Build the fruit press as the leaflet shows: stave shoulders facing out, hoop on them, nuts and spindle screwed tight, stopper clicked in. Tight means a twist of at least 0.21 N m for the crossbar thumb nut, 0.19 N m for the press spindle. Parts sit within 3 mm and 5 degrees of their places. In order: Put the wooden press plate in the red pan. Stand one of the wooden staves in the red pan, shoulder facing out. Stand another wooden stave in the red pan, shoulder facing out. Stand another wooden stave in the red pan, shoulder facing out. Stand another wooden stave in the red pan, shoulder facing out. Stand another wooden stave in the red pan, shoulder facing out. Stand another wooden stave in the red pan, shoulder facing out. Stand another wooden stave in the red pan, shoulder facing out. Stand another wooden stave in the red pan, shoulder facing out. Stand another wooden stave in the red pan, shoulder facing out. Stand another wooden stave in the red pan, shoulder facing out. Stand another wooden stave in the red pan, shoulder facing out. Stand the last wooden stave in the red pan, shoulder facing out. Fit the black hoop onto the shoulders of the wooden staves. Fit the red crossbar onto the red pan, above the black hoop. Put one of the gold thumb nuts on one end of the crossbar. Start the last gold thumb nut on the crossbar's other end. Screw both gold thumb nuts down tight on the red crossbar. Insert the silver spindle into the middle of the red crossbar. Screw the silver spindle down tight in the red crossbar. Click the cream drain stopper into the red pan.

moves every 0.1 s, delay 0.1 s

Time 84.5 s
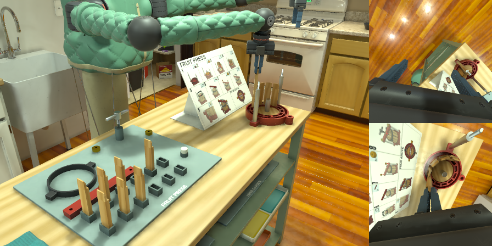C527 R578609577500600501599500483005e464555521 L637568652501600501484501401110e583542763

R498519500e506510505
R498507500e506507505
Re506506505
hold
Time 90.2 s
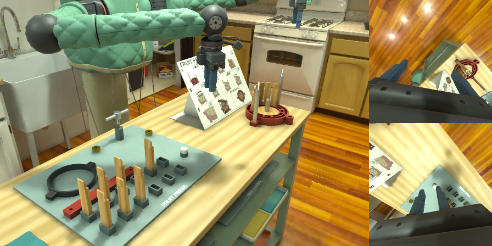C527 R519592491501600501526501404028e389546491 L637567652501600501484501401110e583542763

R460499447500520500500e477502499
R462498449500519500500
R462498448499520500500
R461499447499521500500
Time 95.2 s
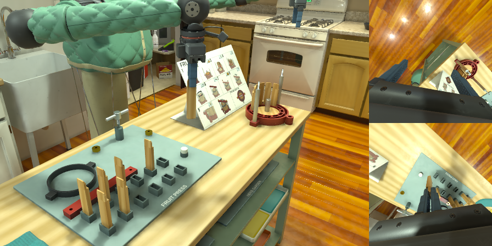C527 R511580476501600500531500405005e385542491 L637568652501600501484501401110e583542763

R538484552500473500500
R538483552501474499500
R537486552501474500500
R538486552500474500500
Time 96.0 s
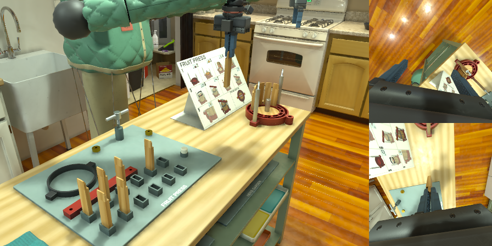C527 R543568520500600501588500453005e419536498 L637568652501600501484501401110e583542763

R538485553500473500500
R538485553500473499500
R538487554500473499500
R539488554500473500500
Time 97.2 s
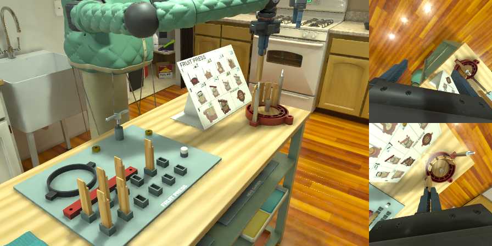C527 R578589568499600501594501535005e461544519 L637568652501600501484501401110e583541763

R498563500
R499558501
R499545500
R499531499
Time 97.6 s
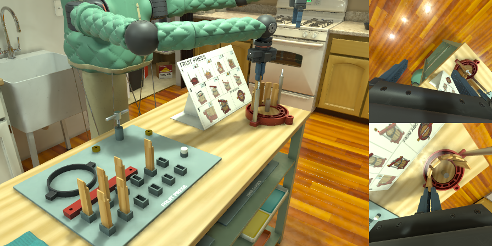C527 R578613568499600501594501535005e462557519 L637568652501600501484501401110e583542763

R498514499
hold
hold
hold
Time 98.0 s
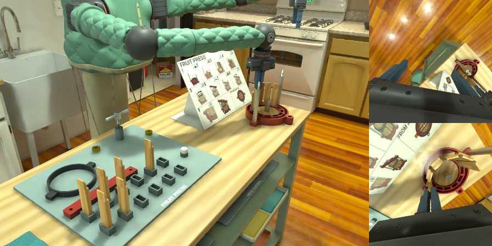C527 R578617568499600501594500535005e461559519 L637567652501600501484501401110e583541763

hold
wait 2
R498498499
R497498499
hold
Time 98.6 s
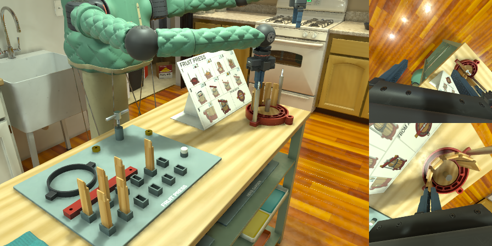C527 R578617567499600501594500535005e461559518 L637568652501600501484501401110e583542763

hold
hold
R499499501
R499500502
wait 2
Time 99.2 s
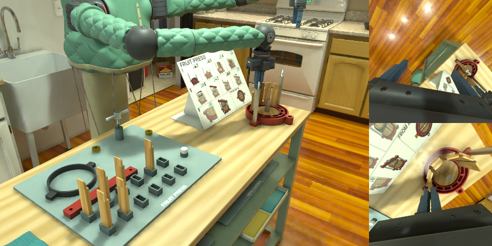C527 R578618568499600501594500535005e461559519 L637568652501600501484501401110e583542763

R498499500
R498501501
R498503501
R499504500
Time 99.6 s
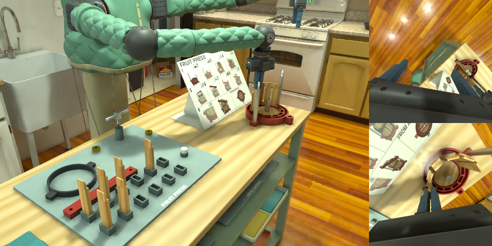C527 R578619568499600501594500535005e461559519 L637567652501600501484501401110e583542763

R499504500
R498504500
R498505500
R498505500
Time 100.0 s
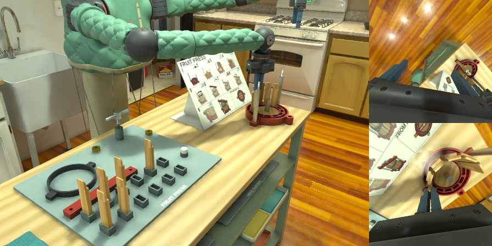C527 R578621568499600501594500535005e461561519 L637568652501600501484501401110e583542763

R498504500
R498504500
R498504500
R498504500
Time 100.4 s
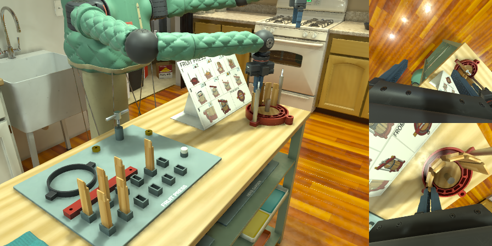C527 R577624568499600501594500535005e461562519 L637568652501600501484501401110e583542763

R499502500
hold
hold
R498499500500500500523
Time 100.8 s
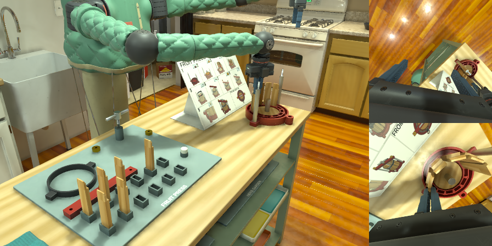C527 R578624568499600500594501535005e461562519 L637567652501600501484501401110e583541763

hold
hold
hold
hold
hold
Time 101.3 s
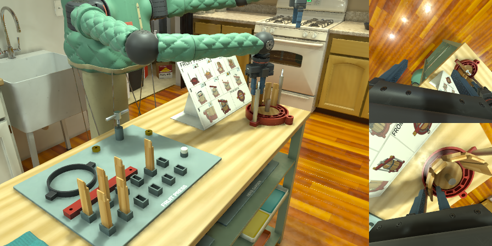C527 R577625568499600500594501535028e461562519 L637568652501600501484501401110e583542763

R499496500
R499485500
R499471500
R496455498500501500500
R492446494500503500500
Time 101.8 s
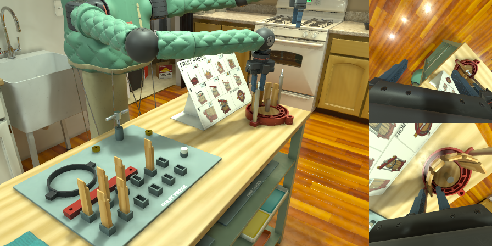C527 R578617568499600500594501535028e461557518 L637568652501600501484501401110e583541763

R480447480500510499500
R467459467500518500500
R459474457500523500500
R456483453500525500500
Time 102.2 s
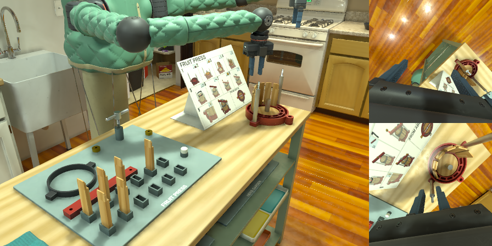C527 R569598559500600500599500517028e448549510 L637567652501600500484501401110e583541763

R455492453500526500500e458497478
R454495452500527501500
R454496454500526501500
R454497453500526500500
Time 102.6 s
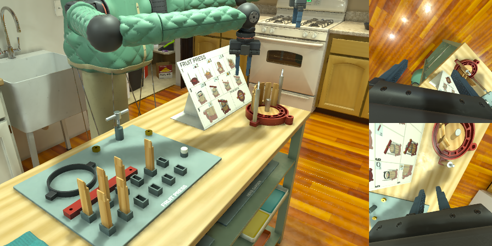C527 R551595539500600500598500480028e428548500 L637567652501600501484501401110e583541763

R454497452500527500500
R454497453501526500500
R453497452500526500500
R452497452500526500500e456501492
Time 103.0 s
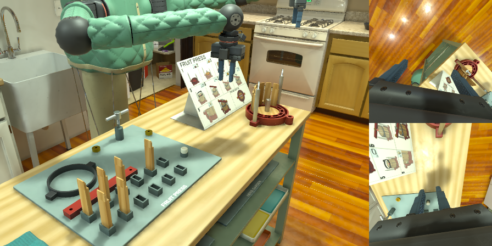C527 R533594520500600501584500445028e406549493 L637567652501600501484501401110e583541763

R453497453500526500500e458500494 Le504504489
R453497453500526500500e459503495
R454496453500526500500e463500497
R451500451500527500500
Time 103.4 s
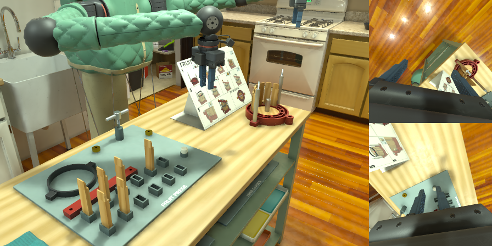C527 R515593500501600501558500418028e385548491 L637567652501600500484501401110e583542763

R453499451500527500500
R455497452500526500500
R454499452500526500500
R453498452500526500500e472501502
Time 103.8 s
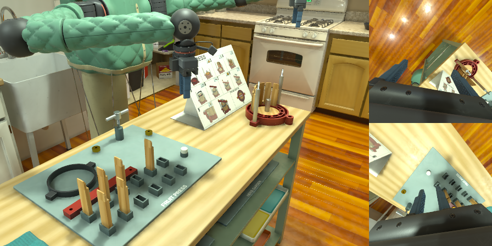C527 R497594479501600501523500403028e367550491 L637567652501600501484501401110e583543763

R454497452500526501500e474499503 Le503499491
R454497453499526501500e476499504
R453500452499527500500e477505504
R456499454499526500500e483504503
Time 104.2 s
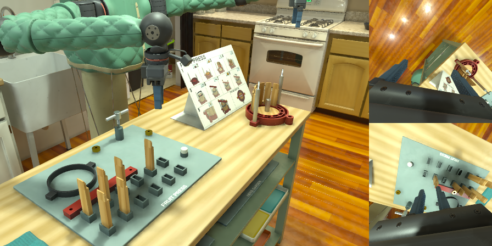C527 R478594458501600500485500401028e353549493 L637568652501600501484501401110e583543763

R456506455500525500500e485504503
R458515457500524500500e488506503
R464529463499521500500e492508502
R475541474499515500500
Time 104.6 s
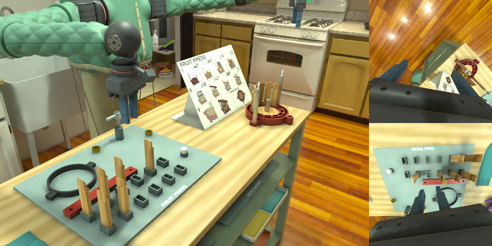C527 R461598439501600500451501413028e345551495 L637567652501600501484501401110e583542763

R485551485499509501500
R495553496
R499544501
R500528502
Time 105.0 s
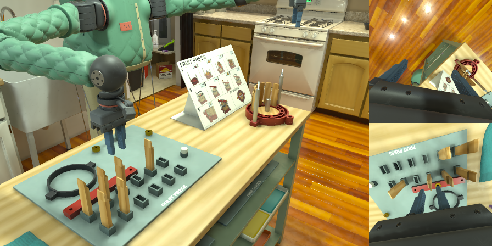C527 R456620433500600500442500419028e344557495 L637567651501600501484501401110e583542763

R500512502500500499500
hold
hold
hold
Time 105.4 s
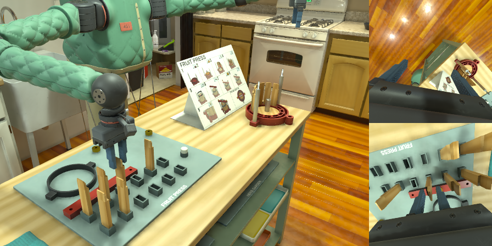C527 R456625433501600500441500419028e344558495 L637567652501600501484501401110e583542763

hold
hold
R500498502
R501498503
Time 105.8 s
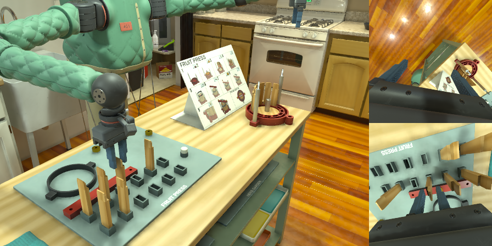C527 R456625433501600500442500419028e344558495 L637567652501600501484501401110e583542763

hold
hold
hold
R499498501500500500472
hold
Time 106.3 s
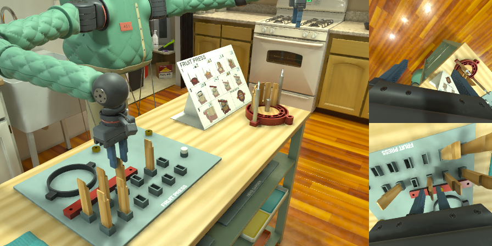C527 R457625433501600500442500419028e344558495 L637567652501600501484501401110e583542763

hold
R500498501
hold
hold
R499491501
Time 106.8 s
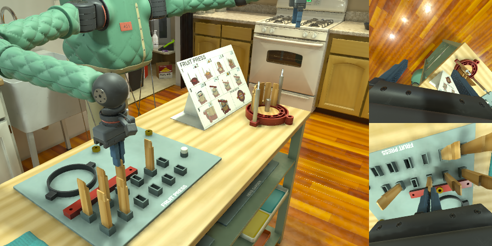C527 R457625433501600500442500419005e344558495 L637567652501600501484501401110e583542763

R499478501
R499461501
R500448502e508485497
R505440506
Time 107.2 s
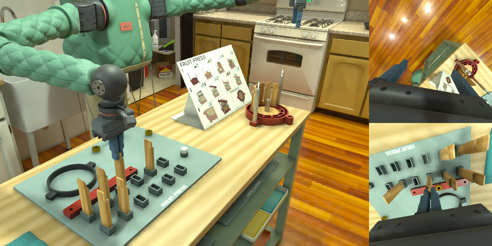C527 R456614433501600500441500419005e343554495 L637567651501600501484501401110e583542763

R512439513500501500500
R523448523500502501500
R534457532500504500500
R542470539500505500500
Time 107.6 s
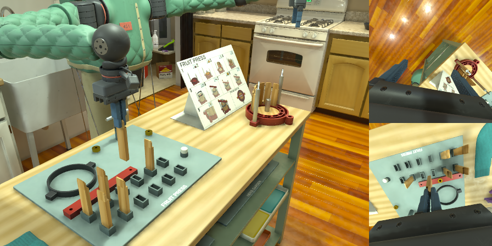C527 R463592439501600499440500420005e348549494 L637567652501600501484501401110e583542763

R545478543500505500500e536491493
R546483544500505500500
R545484544500505500500
R545487545500505500500
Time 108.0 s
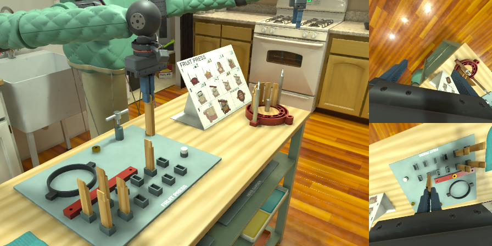C527 R482583457501600499434500425005e360545492 L637567652501600501484501401110e583542763

R546488544500505500500
R547489545501505500500
R547489544501505500500e551494498
R546489544500505500500e550492500
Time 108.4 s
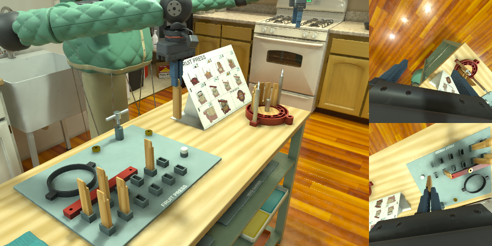C527 R501579475500600499429500430005e377543491 L637567652501600501484501401110e583542763

R547488545500505499500e552491502
R546489545500505499500e554494504
R546489544500505499500e557495506
R547490545500505500500
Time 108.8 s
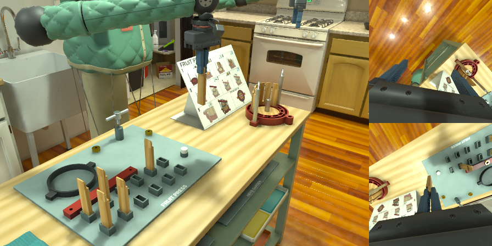C527 R521575493501600499424500435005e396539492 L637568652501600501484501401110e583543763

R546489544500505500500
R545488544500505500500
R544489543500505499500
R544489543500505499500
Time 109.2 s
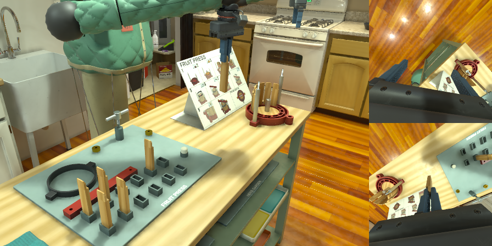C527 R540571512500600499419499441005e417536497 L637568652501600501484501401110e583543763

R545489544500505499500
R546489544500505500500
R545489543500505500500
R545488543500505499500e556491529
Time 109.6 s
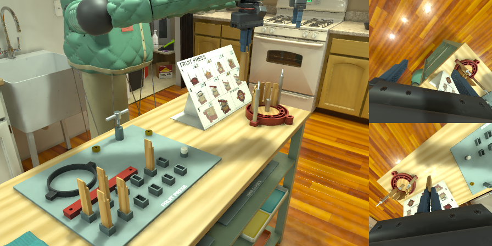C527 R560567530500600499415499447005e438533506 L637568652501600501484501401110e583543763

R545489543500505499500
R545489544500505499500
R545489545500505499500
R545488544500505499500
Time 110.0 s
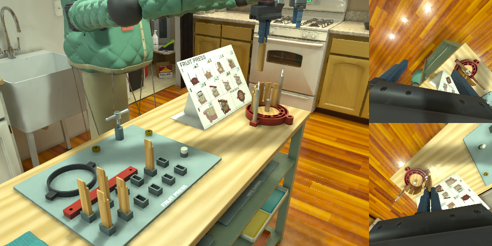C527 R579563548500600499411500454005e458529519 L637568652501600501484501401110e583542763

R545491543500506499500
R544497544500506500500
R545503544500505500500
R540516538500504499500
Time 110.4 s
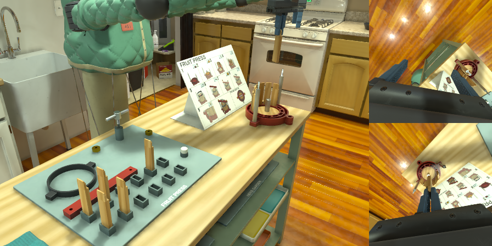C527 R598561567499600500408499461005e478527537 L637568652501600501484501401110e583542763

R530533528499503499500
R517548517500502499500
R506558506500501499500
R499563499
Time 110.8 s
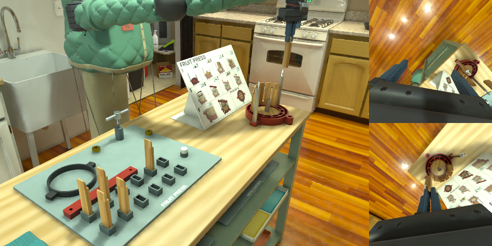C527 R610577577500600499406499465005e486536544 L637568652501600500484501401110e583542763

R498564499
R499561500
R499559501
R498549501
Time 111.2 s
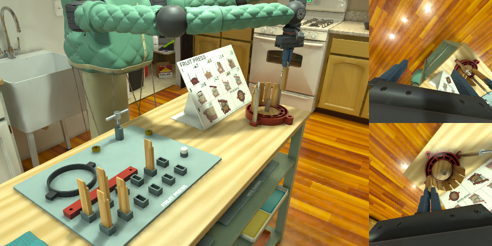C527 R610604577500600499406500465005e486550543 L637567652501600501484501401110e583542763

R498535500
R498520499
R498508500
R498500500
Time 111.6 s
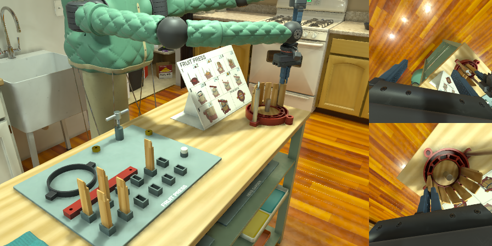C527 R610618577500600499406500465005e486555543 L637568652501600501484501401110e583542763

hold
hold
hold
hold
R497498499
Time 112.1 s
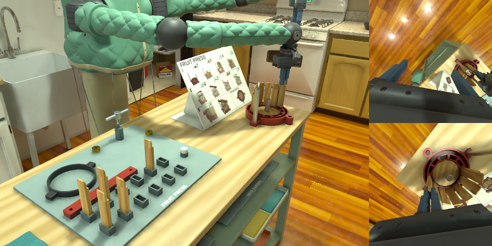C527 R610618577500600499406500465005e486555543 L637568652501600501484501401110e583542763

R496498499
hold
hold
hold
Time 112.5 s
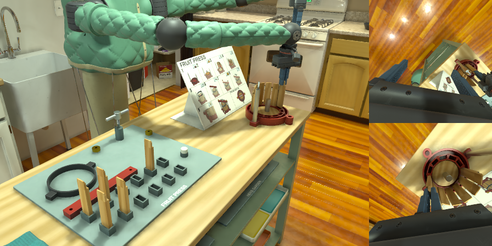C527 R610618577500600499406500465005e486555543 L637568652501600501484501401110e583542763

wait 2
R498499500
R498501500
R498503500
R498504500
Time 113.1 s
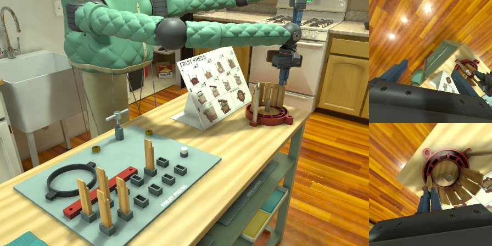C527 R610619577500600499406500465005e486556543 L637568652501600501484501401110e583542763

R498504500
R498504500
R498504500
R498503500
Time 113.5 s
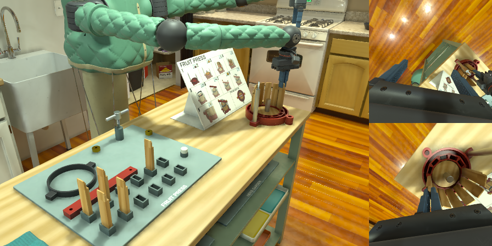C527 R610621577500600499406500465005e486557543 L637568652501600501484501401110e583542763

R498503500
R498503500
R498504500
R498504500
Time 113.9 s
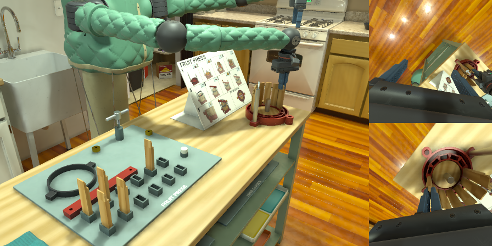C527 R610623577500600499406500465005e485558543 L637568652501600501484501401110e583542763

R498503500
hold
hold
R499498500500500500523
hold
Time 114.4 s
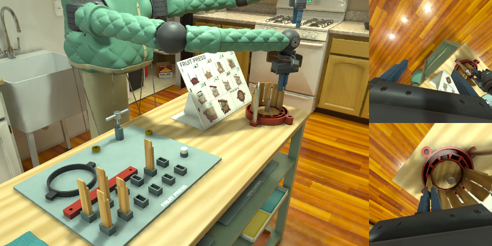C527 R610624577500600499406500465005e486559543 L637568652501600501484501401110e583542763

hold
hold
R498497500
R498487500
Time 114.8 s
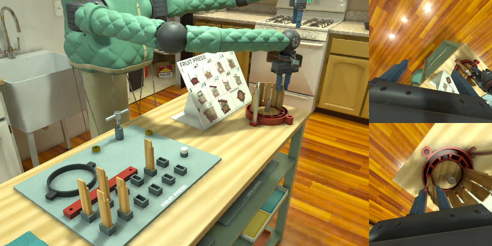C527 R610624577500600499406500465028e486559543 L637568652501600501484501401110e583542763

R498473500
R497455498
R493445495
R482446482500498499500
